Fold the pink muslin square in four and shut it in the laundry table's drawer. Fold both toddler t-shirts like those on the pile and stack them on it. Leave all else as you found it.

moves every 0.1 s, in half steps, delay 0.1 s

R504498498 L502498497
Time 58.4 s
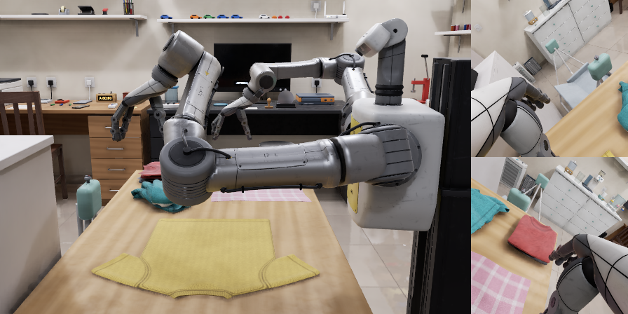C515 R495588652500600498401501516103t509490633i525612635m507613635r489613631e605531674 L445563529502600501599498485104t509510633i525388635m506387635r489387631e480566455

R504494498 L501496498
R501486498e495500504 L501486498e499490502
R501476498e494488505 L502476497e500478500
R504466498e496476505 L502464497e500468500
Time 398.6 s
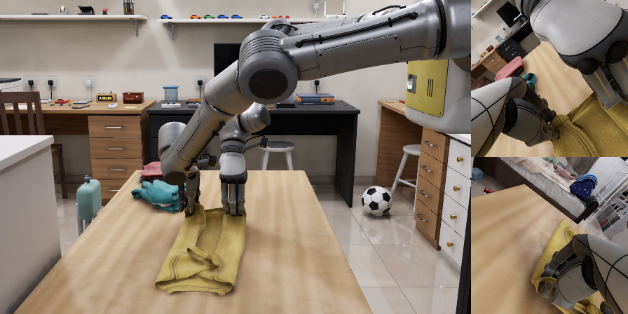C515 R502613531502600497494497400001t518544632i525561635m506563635r489559631e536504615 L472613534501600502494502400000t517458636i526444636m506447636r489448632e517518454

Rt500508498m500497499r500498500 Lt502480493
R504498495t500508498 Lt502480493
Rt500508497 Lt502480493
Rt500509497i499493498m500496499r500499500 L504498495t502480493
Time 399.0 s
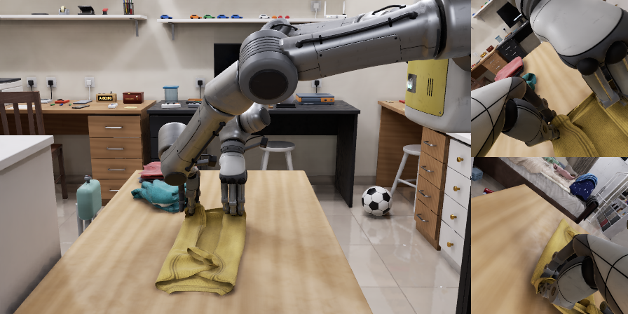C515 R502613530502600497494497400001t518544633i525560635m506562635r489557631e536505615 L472613534501600502494502400000t517458636i526444636m506447636r489448632e517518454

Rt500509497 Lt502480493
Rt500509497 Lt502480493
Rt500510497r500499500 Lt502480493
Rt501510496i498493497 Lt502480493
R504496495502500501500t501510496m500496498 L502496497t502480493
R505488491504500501500t501510496i499492497r500499500 L503488492503500500500t502480493
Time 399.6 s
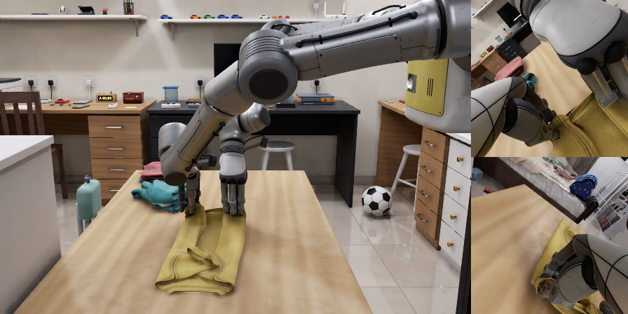C515 R502613530502600497494497400000t518544633i525560635m506561635r489556631e536505615 L472613533501600502494502400000t517458636i526444636m506447636r489448632e517518453

R504480485507500501500t501510496 L503480487t502480493
R502472481511500499500t501510497 L502472481506500499500t502480493
R503470480513500500500t501510497 L503468480508500499500t502480493
R503468477514500501500t501510497 L503466477508500499500t502480493
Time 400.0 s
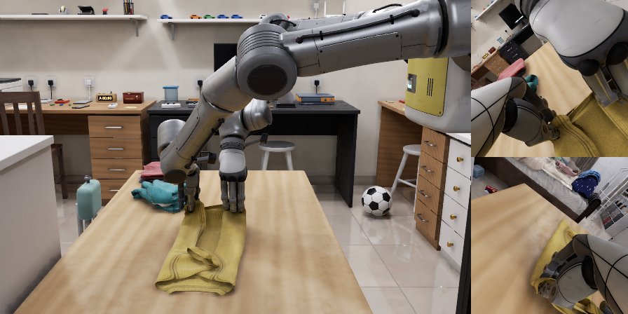C515 R501610529502600501494502400000t518544633i525559635m507561635r489556631e534500612 L472610532501600504494504400000t517458636i526444636m506447636r489448632e516515450

R502466474513500500500t501510497 L504464478508500499500t502480493
R502466474513500500500t501510496 L502464478508500499500t502480493
R502466474511500499500t501511496 L500466477508500499500t502480493
R502466471511500499500t501511496 L501466473508500499500t502480493
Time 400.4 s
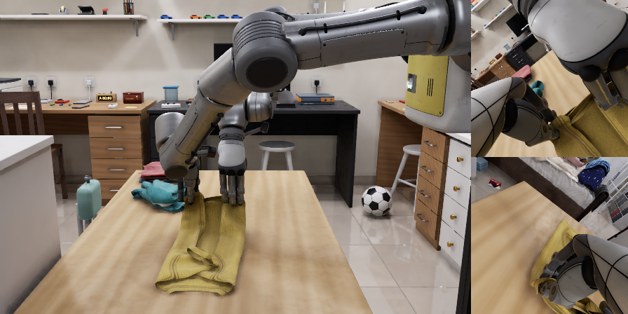C515 R501604524502599511494511401000t518544633i525559635m507561635r489555631e531496608 L472603528502599510494510401000t517457636i526444636m506447636r489448632e515511441

R501464470508500499500t501511496 L502466471507500501500t502480493
R502466468507500501500t501511496 L502466471507500501500t502480493
R503468470507500501500t501511496 L501466470507500498500t502481493
R502468468508500499500t501511496 L499468466507500498500t502481493
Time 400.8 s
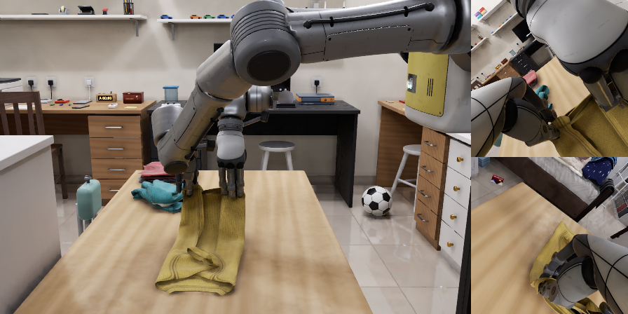C515 R501597519503598518494518402000t518544633i525559635m507561635r489555631e529491603 L472596522501599516495516401000t517457636i526444636m506447636r489448632e514508432

R500468467507500498500t501511496e482474461 L498472463508500499500t502481493
R498474463507500501500t501511496e482478461 L500478462508500499500t502481493
R501482463507500501500t501511496e482486458 L500482462507500498500t502481493
R502486461507500501500t501511496 L501486460506502499500t502481493
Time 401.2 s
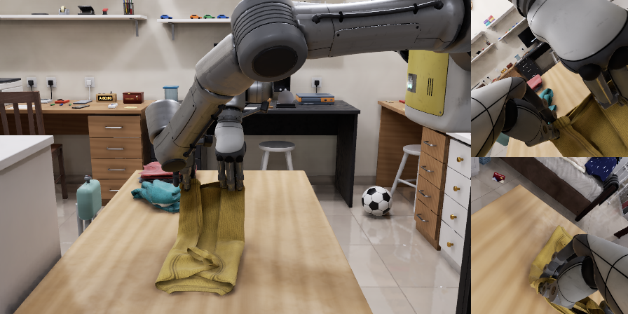C515 R500591512503597523494523403000t518544633i525559635m507561635r489555631e525486596 L471590515502598521495521402000t517457635i526444636m506447636r489448632e515506422

R501486460507500501500t501511496 L501488460507500501500t502481493
R499488456507500501500t501511496 L499488459508500499500t502481493
R500492454506500499500t501511496 L500490457507500498500t502481493
R500492454506500499500t501511496 L500492454506500499500t502481493
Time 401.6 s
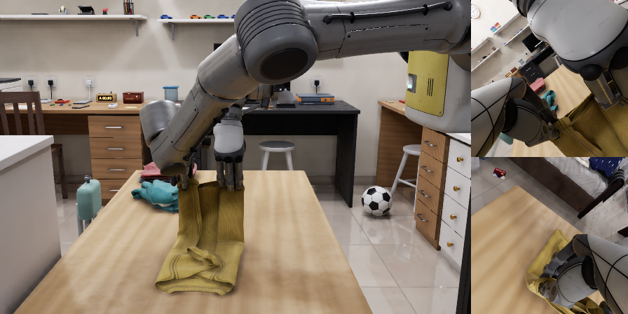C515 R500589504504596528494528404000t518544633i525559635m507561635r489555631e522484587 L471588507502596526495526404000t517457635i526444636m506447636r489448632e517506414

R499492456507500501500t501511496 L499494456507500501500t502481493
R499494456507500501500t501511496e486494441 L500494457508500499500t502481493
R499496456507500501500t501511496e487498442 L502496456507500498500t502481493
R499498456507500501500t501511496e489502446 L499498456506500499500t502481493
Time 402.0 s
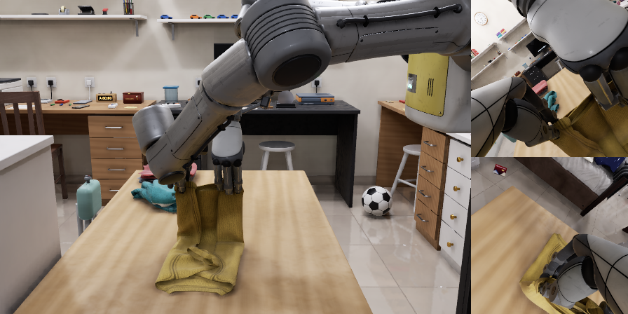C515 R499588495504594533494533406000t518544633i525559635m507561635r489555631e519483576 L470587498503595531495531405000t517457635i526444636m506447636r489448632e520508405

R502502456507500501500t501511496 L497502455507500501500t502481493
R500504454507500501500t501511496 L499506456508500499500t502481493
R501508453506500499500t501511496 L499510456506500499500t502481493
R500512454504500501500t501511496 L500512457506502499500t502481493
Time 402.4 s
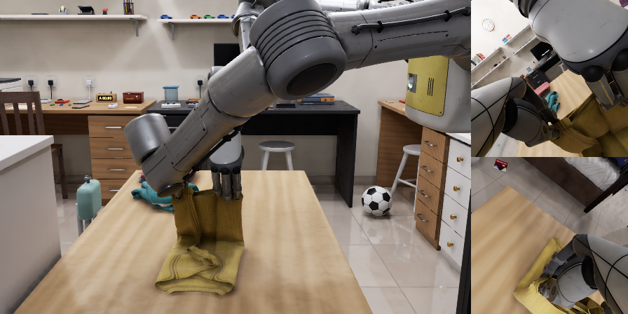C515 R499588485504592538494538408000t518544633i525559635m507561635r489555631e517483564 L469587488503593536495536407000t517457635i526444636m506447636r489448632e523510398

R500514457506500502500t501511496 L500514457506500499500t502481493
R501516460507500501500t501511496 L502516458507500501500t502481493
R500516462507500501500t501511496e500518442 L504516460508500499500t502481493
R498518463507500501500t501511496 L502516461508500499500t502481493
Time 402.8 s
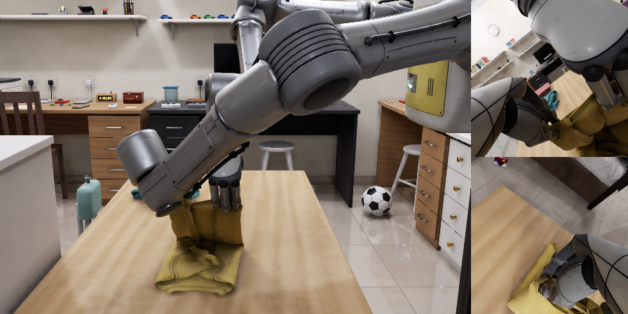C515 R499592476505590543494543410000t518544633i525559635m507561635r489555631e516487552 L469591479503591541495541409000t517457635i526444636m506447636r489448632e526515393

R501518463507500501500t501511496 L501518463506500499500t502481493
R501520463506500499500t501511496 L499522466506500499500t502481493
R501522466506498502500t501511496 L499524466506500499500t502481493
R500526467506498502500t501511496 L499526469507500501500t502481493
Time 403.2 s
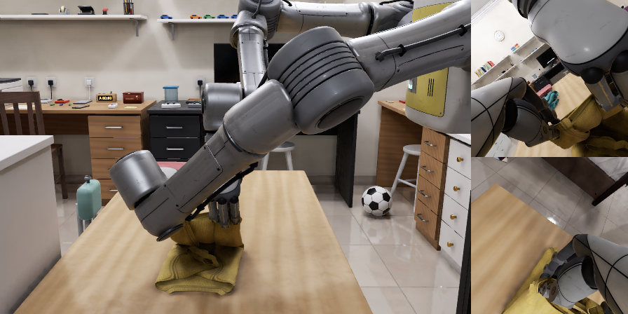C515 R498596467506588548494548412000t518544633i525559635m507561635r489555631e516492541 L469595470504589546495546411000t517457635i526444636m506447636r489448632e529520390

R501526470507500501500t501511496 L499526469507500501500t502481493
R500526474506500499500t501511496 L501526473506500499500t502481493
R500524477504500501500t501511496 L501524476506500499500t502481493
R500522480506500502500t501511496 L502524478506500499500t502481493
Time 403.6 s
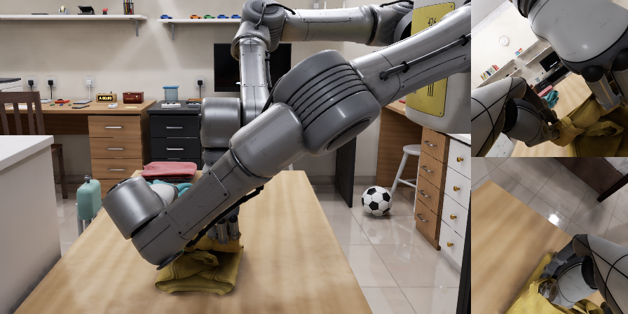C515 R498602461505585552495552415000t517544633i525559635m507561635r489555631e518498531 L468601464504586550495550414000t517457635i526444636m506447636r489448632e531527390

R501522483506500502500t501511496 L501524483506500499500t502481493
R502524484504500501500t501511496 L502524484506500499500t502481493
R503524487504500501500t501511496 L501524486504500501500t502481493
R501522488504500501500t501511496 L501524486504500501500t502481493
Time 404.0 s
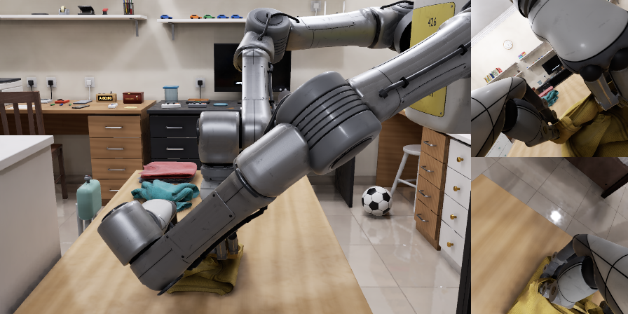C515 R497607457505583556494556417000t517544633i525559635m507561635r489555631e520504524 L468606459505584554495555416000t517457635i526444636m506447636r489448632e532533392

R501520488504500501500t501511496 L501522488503500500500t502481493
R502516491t501511496e512534479 L503518492503500500500t502481493
R502512494502498501500t501511496e508538486 L504512495t502481493
R502504497502498501500t501511496 L504504501t502481493
